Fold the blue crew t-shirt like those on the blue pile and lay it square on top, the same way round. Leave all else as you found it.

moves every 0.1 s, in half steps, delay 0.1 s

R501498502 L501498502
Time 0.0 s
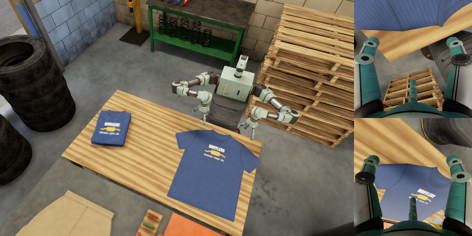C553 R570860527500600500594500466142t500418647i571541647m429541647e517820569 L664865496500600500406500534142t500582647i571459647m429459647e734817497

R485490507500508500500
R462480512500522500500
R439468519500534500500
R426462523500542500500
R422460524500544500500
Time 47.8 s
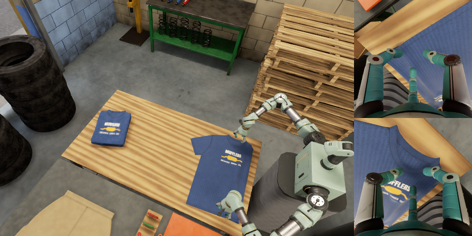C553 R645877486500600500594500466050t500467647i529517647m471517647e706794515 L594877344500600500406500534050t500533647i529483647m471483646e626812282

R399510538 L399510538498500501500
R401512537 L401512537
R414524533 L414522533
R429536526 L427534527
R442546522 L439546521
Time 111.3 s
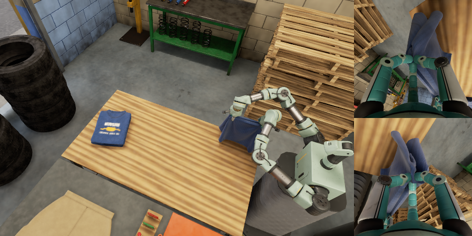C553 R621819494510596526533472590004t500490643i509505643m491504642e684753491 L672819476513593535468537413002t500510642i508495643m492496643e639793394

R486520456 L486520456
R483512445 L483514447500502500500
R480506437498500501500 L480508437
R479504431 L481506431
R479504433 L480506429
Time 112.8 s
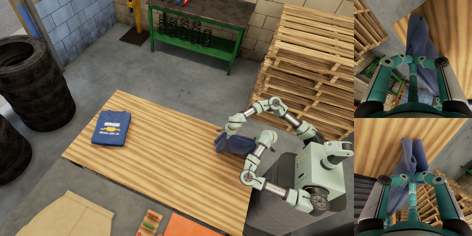C553 R609830460508597525533474591004t500490643i509505643m491504642e667760474 L660830441513593536468538413002t500510642i508495643m492496643e620806365

R482550443498500507500 L482550443
R482550443 L482550443
R482550443 L482552443
R482550443499498504500 L482554443
R483550445499498504500 L482552443
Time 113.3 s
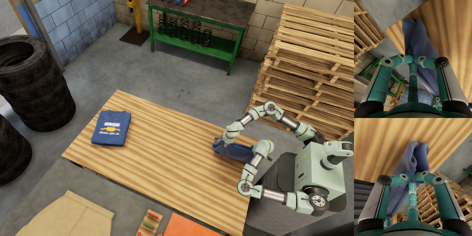C553 R605841448505597524534476591004t500490643i509505643m491504642e661767468 L656842429513593535468538413002t500510642i508496643m492496643e617815353

R483552445498500507500 L482552443
R483552445 L482552443
R485552444497500505500 L483552445
R485548446497500505500 L486548448
R490534461499500504500 L490534461
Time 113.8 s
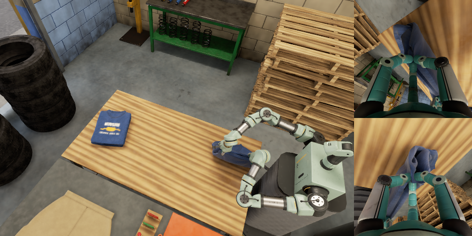C553 R601851438503597522535478591004t500490643i509505643m491504642e656775462 L652852420513593536468538413002t500510642i508496643m492496643e616823339

R495518476
L500506492
hold
hold
hold
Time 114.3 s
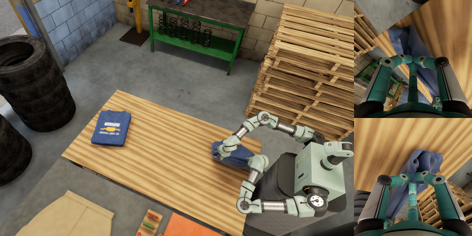C553 R600855434501597522535479591004t500490643i509505643m491504642e655777460 L651855416513593535468538413002t500510642i508496643m492496643e617825335

hold
hold
R503498501
L503498501
R503498503
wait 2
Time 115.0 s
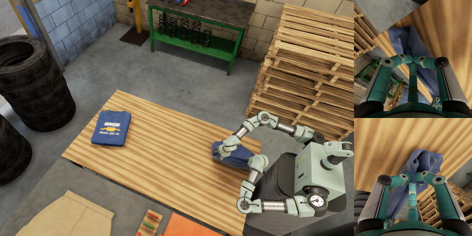C553 R600855434501597522535479591004t500490643i509505643m491504642e655777460 L651856416513593535468538413002t500510642i508496643m492496643e617825335

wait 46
R498512486 L498512486
R493528471499500503500 L493528471
R487542458499498504500 L487542458498500501500
R485548452 L486548454
R485550452500498506500 L485548452
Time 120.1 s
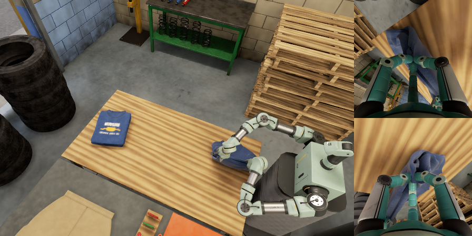C553 R598860429500598522535480592004t500490643i509505643m491504642e653781456 L649861411513593535468537413002t500510642i508496642m492496643e618829329

R486550454 L485550452498500501500
R486550454500500506500 L486550454
R486548456 L486550454498500501500
R486550456500500506500 L488550454
R486548456 L486550454498500501500
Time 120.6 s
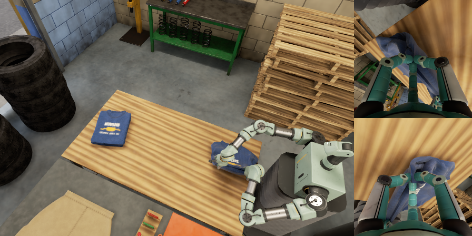C553 R595870421497598522535480592004t500490643i509505643m491504642e650790447 L646870403513593534468536413002t500510642i508496642m492496643e621834316

R488548455500500506500 L488550454
R488548454 L486550456498500501500
R488550454500500506500 L486550456
R488550454 L486550454498500501500
R486550456500498506500 L486550454
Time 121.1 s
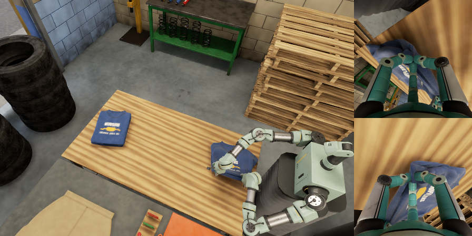C553 R592880412494597522536482591004t500490643i509505643m491504642e649799437 L642881393513593533468536412002t500510642i508496642m492496643e626838304

R486548456 L488548454498500501500
R490542461 L488542460
R491534465 L489532464
R491526469 L491528469
R492522473 L491522471
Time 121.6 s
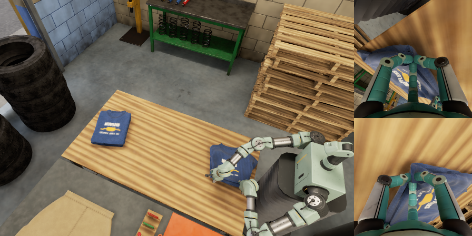C553 R589889403492597522536482592004t500490643i509505643m491504642e649808425 L639890385512594533468535412002t500510642i508496642m492496643e630840295

R496514480 L496516480
hold
hold
R504498501
hold
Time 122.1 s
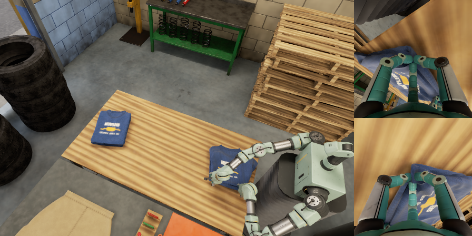C553 R587892400492597522536482592004t500490643i509505643m491504642e650811420 L638893382512594533468535412002t500510642i508496642m492496643e632840293

hold
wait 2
R505496503
R506496505
hold
hold
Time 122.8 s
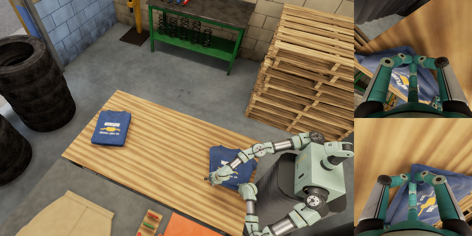C553 R587892400492597522536482592004t500490643i509505643m491504642e650811420 L638893382512594533468535412002t500510642i508496642m492496643e632840293

hold
hold
hold
hold
hold
hold
Lm531518471
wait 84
Rm530484473
Rt500518488i475486479m524487481
Rt500500498i494497495m505498496
Rt500483503i513508502m487509503
Rt500480504i517511503m482512504
Rt500481504i519512504m482513505
Rt500493501i509506502m489507502
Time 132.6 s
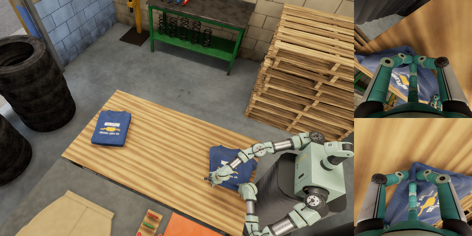C553 R587892400492597522536482592041t500470647i524514646m476514646e650811420 L638893382512594533468535412002t500510642i508496642m492496643e632840293

Rt500499500i503501500m497502500
Ri499499500m501499500
Rt500501500
hold
R506490500
R506484498
R505476496
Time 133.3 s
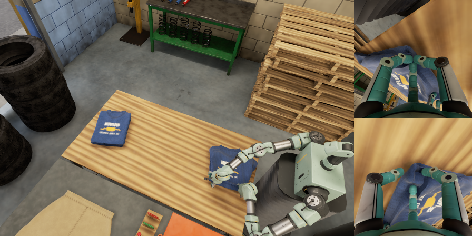C553 R587891400492597522536482592045t500470647i526515647m474515647e650810420 L638893382512594533468535412002t500510642i508496642m492496643e632840293

R505474496500502500500 L503498501499500503500
R506464498496504499500
R508454500493506498500
R509444503489508497500 L503496501500500500500
R512440505487510498500
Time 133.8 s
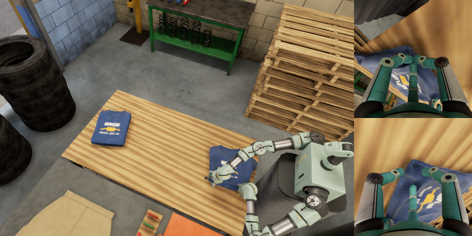C553 R587886399493598520537484591045t500470647i526515647m474515647e649805423 L638893382512594532467534412002t500510643i508496642m492496643e632840293

R511438507486510496500
R511440507486510496500
R527454519489518497500
R549470537491528499500 L504498499
R569486552494536500500e509484610
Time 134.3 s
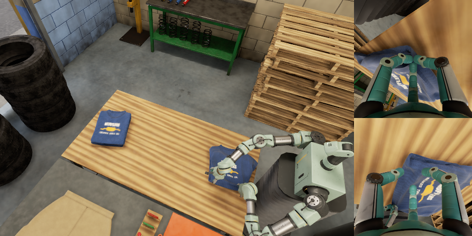C553 R590876401496599512545491589045t500470647i526515647m474515647e648797435 L638893382512594532468534412002t500510642i508496642m492496643e632840293

R577494560494540502500e515490617
R582500561494542502500
R581500559496542501500
R583500558496542499500
R583498558496542499500
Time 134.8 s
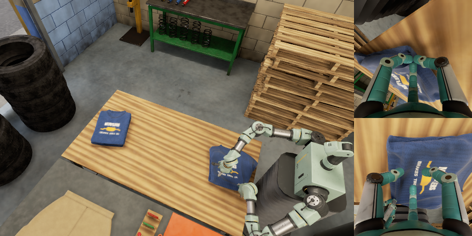C553 R604875412498600509567495574045t500470647i526515647m474515647e652795457 L638893382512594532468534412002t500510642i508496642m492496643e632840293

R581498559496542499500
R581498559496542501500
R582498561496542501500
R582500561496542501500
R584500560496542499500
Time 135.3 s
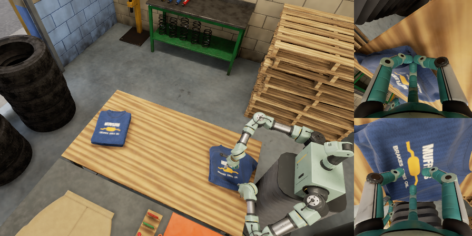C553 R620875423499600507586497552045t500470647i526515647m474515647e660795475 L638893382512594532468534412002t500510642i507496642m492496643e632840292

R584500560496542499500
R583498558496542499500
R581498559496542501500
R581498559496542501500
R579500559496542501500
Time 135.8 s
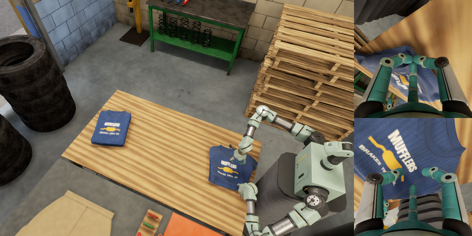C553 R637875436500600504597499522045t500470647i526515647m474515647e672796492 L638893382512594532468534412002t500510642i507496642m492496643e632840292

R581500559496542501500
R581500559496542501500
R581500559496542501500
R579502559496540501500
R568514550496534499500
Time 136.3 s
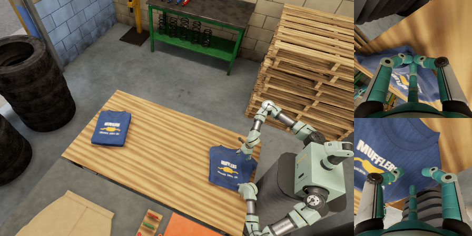C553 R651876447500600501600500496045t500470647i526515647m474515647e688799505 L638893382512594532468534412002t500510642i507496642m492496643e632840292

R552528538497524499500
R538542528500516500500
R530550522500512500500
R529552518500512500500
R528552516500510500500
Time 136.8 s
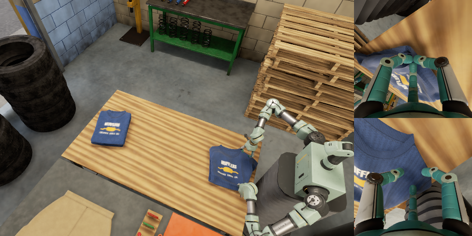C553 R660883454500600500598500481045t500470647i526515647m474515647e698805511 L638893382512594532468534412002t500510642i507496642m492496643e632840293

R523538514500508500500
hold
R507508502
hold
hold
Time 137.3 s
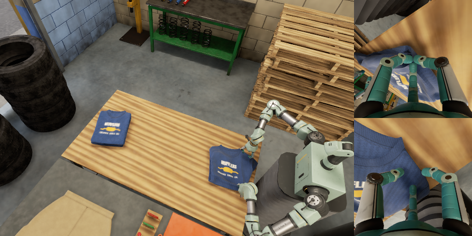C553 R663889456500600499597500477045t500470647i526515647m474515647e700808512 L638893382512594532468534412002t500510642i507496642m492496643e632840293

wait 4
R499498498
hold
hold
hold
R501498497
R501506497
R499514498
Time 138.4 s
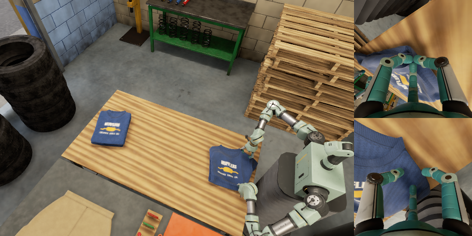C553 R662889456500600499597500477045t500470647i526515647m474515647e700808511 L638893382512594532468534412002t500510642i507496642m492496643e632840293

R500524500
R500528500
R500528500
R500528500
R502522499
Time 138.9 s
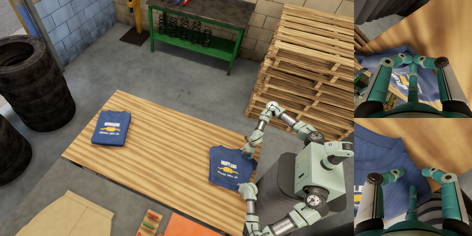C553 R662895456500600499597500477045t500470647i526515647m474515647e700812510 L638893382512594532468534412002t500510642i507496642m492496643e632840293

R502516499
R502510499
R502508499
R502506499
hold
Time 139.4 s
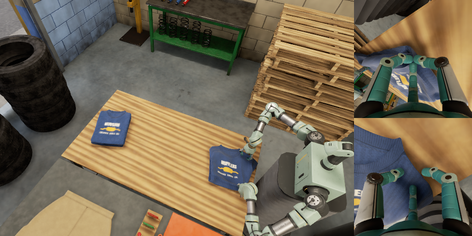C553 R662897456500600499597500477045t500470647i526515647m474515646e700813510 L639893382512594532468534412002t500510642i507496642m492496643e632840293

hold
R503502501
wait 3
Rt500505500i496498500m503497501
hold
Rt500505500i496498500m504497500
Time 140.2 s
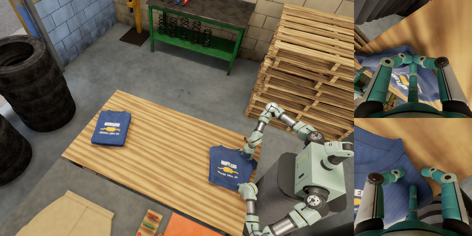C553 R662897456500600499597500477039t500473647i524514647m475514647e700813510 L638893382512594532468534412002t500510642i507496642m492496643e632840293

Rt500503499i496497499m504497499
Rt500516493i480488490m520488490
Rt500526487i469482480m531482481
Rt500520490i476486484m525486485
Rt500507498i490495496m510496496
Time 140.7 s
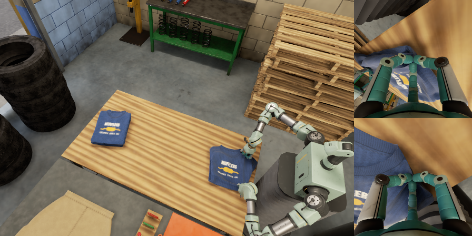C553 R662898456500600499597500477002t500490640i508503639m492502639e700814510 L638893382512594532468534412002t500510642i507496642m492496643e632840293

R501498497t500501501i496499500m504501501
Rt500499502i499501502m500503502
Rt500498502i500501502m499504503
Rt500498502i501501502m498503502
Rt500498502i502501502m498502502
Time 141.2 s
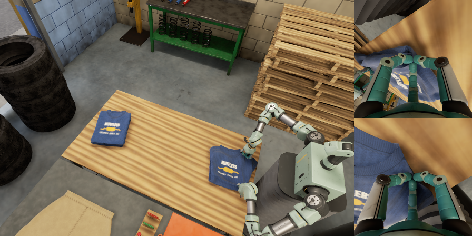C553 R662898456500600499597500477007t500488644i509505643m490505643e700814510 L638893382512594532468534412002t500510642i507496642m492496643e632840293

R502500499t500496502i504502502m496503502
R502502499t500494503i506504503m495503503
R502504499m495503503
Rt500494503i504502502m495503503
Rt500493503i502501501m494504503
Rt500492503i502501501m493504503
Rt500491504i503502501m493505504
Rt500491504m492505504
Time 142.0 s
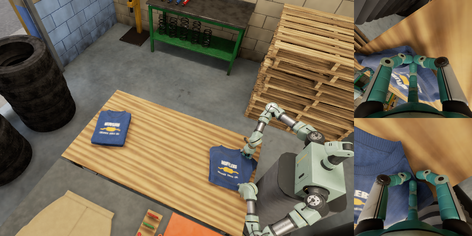C553 R662898456500600499597500477016t500485645i516509646m487507645e700814510 L639893382512594532468534412002t500510642i507496642m492496643e632840293

Rt500490504m492505504
Rt500490504i502501501m491505504
Rt500498503i498499501m498502503
R502504499t500501502i496498501m501500502
Rt500502501i495497500
R504504499t500511495i484490491m514492492
Rt500522487i472484479m526485480
Rt500518489i477487483m523487483
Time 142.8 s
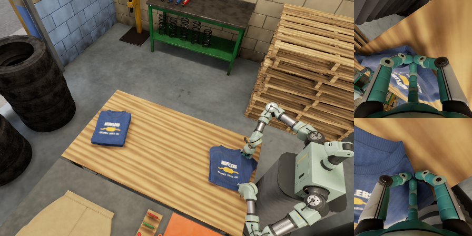C553 R662898456500600499597500477000t500492644i508505644m494501642e700814510 L638893382512594532468534412002t500510642i507496642m492496643e632840293

Rt500511494i485491490m513494492
Rt500507496i489493493m509497495
Rt500505497i492494495m506499497
Rt500504499i494496497m504500499
Rt500503499i495497497m503501499
Rt500502500i496497498m502501500
Rt500506497i490494494m508498496
Rt500516490i478487484m520491486
Rt500526481i467480469m530485472
R504504499t500528479i466480466m531484469
hold
Ri467480467
Rm531484470
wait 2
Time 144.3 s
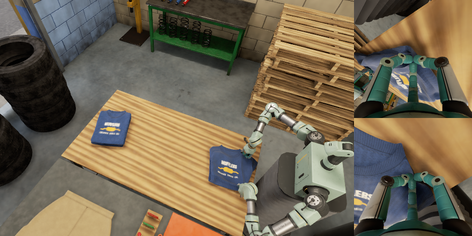C553 R662898456500600500597500477000t500493644i508505644m495501642e700814510 L638893382512594532468534412002t500510642i507496642m492496643e632840293

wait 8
R498488501500500500500
R494478500501500502500
R488468502501500504500
R485464500
R485462500501500504500
R485460500501500504500
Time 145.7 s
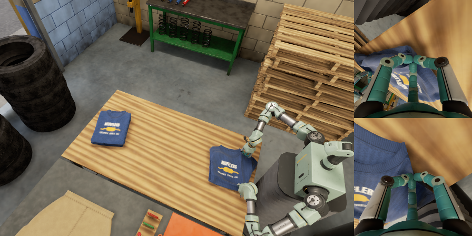C553 R659893456498600500597502477000t500492644i508505644m495501642e699811510 L638893382512594532468534412002t500510642i507496642m492496643e632840293

R485460500501500504500
R485460500501500504500
R485460500501500504500
R485462500501500504500
R485460500501500504500
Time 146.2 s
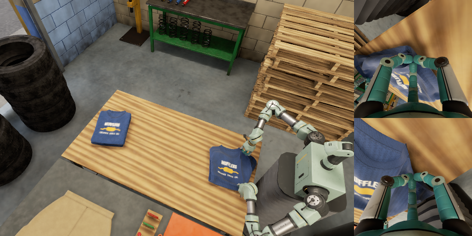C553 R656886456495600501597505477000t500492644i508505644m495501642e698807511 L638893382512594532468534412002t500510642i507496642m492496643e632840293

R485462500501500504500
R492472500
hold
R500492500
hold
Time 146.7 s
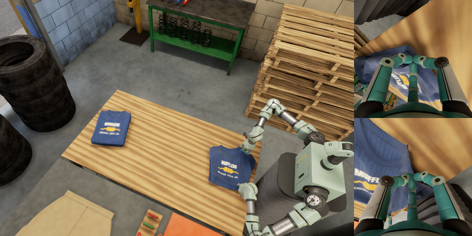C553 R654881457494600501597506477000t500492644i508505644m495501642e698804511 L638893382512594532468534412002t500510642i507496642m492496643e632840293

hold
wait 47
R488484495499496504500
R474470491498494507500
R463458488497492509500
R459454488495490512500
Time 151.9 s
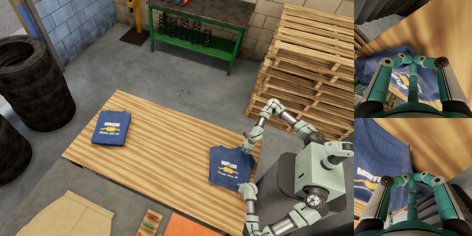C553 R651878456491600500597509479000t500492644i508505644m495501642e697802510 L638893382512594532468534412002t500510642i507496642m492496643e632840293

R459452488495490512500
R459452490495490512500
R459452488495490512500
R459452488495490512500
R459452488495490512500
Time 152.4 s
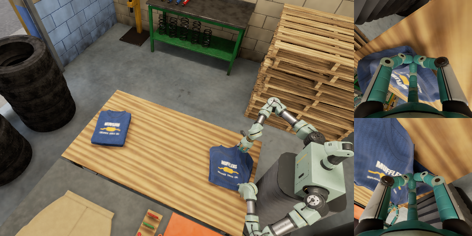C553 R643870454484599496598515485000t500492644i508506644m495501642e695798510 L638893382512594532468534412002t500510642i507496642m492496643e632840293

R459452488495490512500
R457456484495490510500
R454458479492488509500
R452458475492488509500
R452460473490488509500
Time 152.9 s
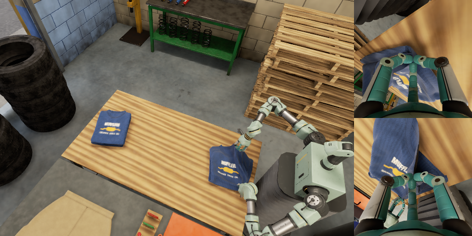C553 R633860450477597490597522492000t500492644i507506644m495501642e692795508 L638893382512594532468534412002t500510642i507496642m492496643e632840293

R452460473490488509500e474486485
R454460472490490509500
R454458472492490509500
R453458471492488509500
R451460471492488507500
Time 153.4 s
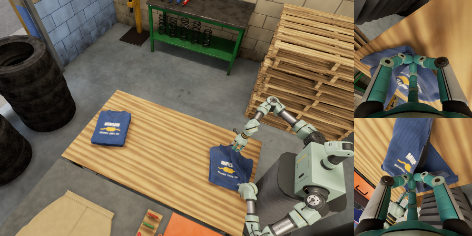C553 R624854445473595484596527497000t500493644i507506644m495501642e688793505 L638893382512594532468534412002t500510642i507496642m492496643e632840292

R454462472492488507500
R466472479494492506500
R484482488
hold
hold
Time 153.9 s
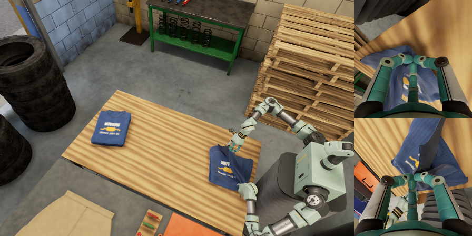C553 R616848441471593478595530502000t500493644i507506644m495501642e684792503 L638893382512594532468534412002t500510642i507496642m492496643e632840293

hold
hold
hold
hold
hold
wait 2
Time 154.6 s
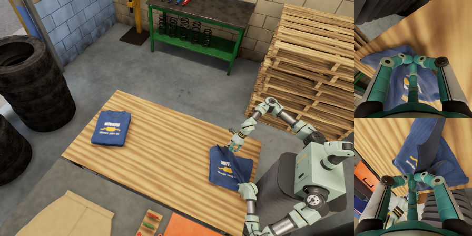C553 R617848441471593478595530502000t500493644i507506644m495501642e684792503 L638893382512594532468534412002t500510642i508496642m492496643e632840292

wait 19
Li470517472
Lt500482488i475514479m526514478
Lt500499498i494504495m508504494
Lt500516503i513492503m488492502
Lt500520504i519489504m482489504
Lt500519504i520488505m480487505
Lt500508501i510494502m489493502
Lm497498500
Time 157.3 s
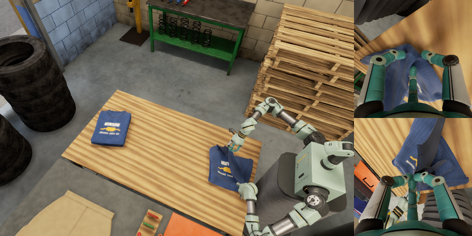C553 R617848441471593478595530502000t500493644i507506644m495501642e684792503 L638893382512594532468534412045t500531646i527485647m473484646e632840292

Lt500499500
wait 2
L501492497
L501486497
L499478496
L500476494
R499498504499498498500 L501466496496498501500
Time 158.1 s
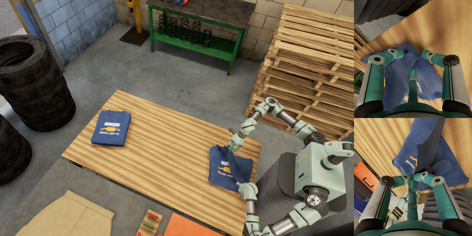C553 R617848441471593478595530502000t500493644i507506644m495501642e684792503 L638891381512594532468534412045t500530647i527485647m473485646e632839292

R493498511501496497500 L503454501490498503500
R488498514503494495500 L504442507487496506500
R486498517505492494500 L505436511485496507500
R485500519505492494500 L505434511483494507500
R487500519505492494500 L505434511483494505500
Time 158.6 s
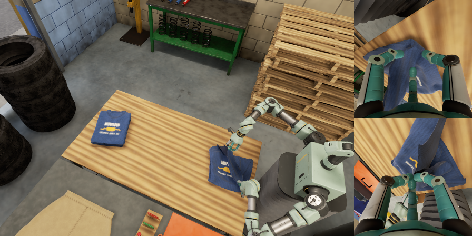C553 R614848443475594478596527506000t500493644i507506644m495501642e683791502 L638880382508596525469526409045t500530647i527485647m473485646e625833298

R486502523505492494500 L511448528485492505500
R487502527506492494500 L516470552487490504500
R487504531506490494500 L521488575488488502500
R487504533506490494500 L523496589490486501500
R488506535506490494500 L527500592490484501500
